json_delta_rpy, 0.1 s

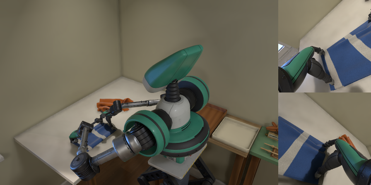R 565 -73 15, 1 0 -100, 100 -10 1, 96, tips 15 -14 122, 24 106 124, 6 108 125, -10 40 66, -22 40 60. L 564 163 16, 1 0 -100, -100 0 -1, 96, tips 15 12 123, 23 -104 125, 6 -105 125, -10 -40 66, -21 -39 60. Base. Camera -424 848 1072, 52 -68 -51, -79 -61 0

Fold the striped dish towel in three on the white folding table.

{"right": {"position": {"x": 0.4, "y": 0.0, "z": 4.5}}, "left": {"position": {"x": 0.1, "y": 0.0, "z": 4.6}}}
